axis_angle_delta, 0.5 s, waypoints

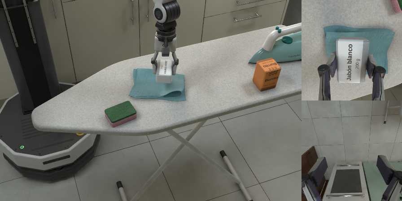R 680 -247 1124, 0 0 -100, 0 100 0, 96. L 593 456 967, 19 -8 -98, -40 -92 0, 54. Camera 1565 68 1917, -65 22 -73, 33 94 0

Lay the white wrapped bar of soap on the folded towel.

right position: 0.0 0.0 0.0; rotation: 0.59 -0.80 -0.03 0.1
left position: 0.8 2.0 -2.3; gripper: 4.5
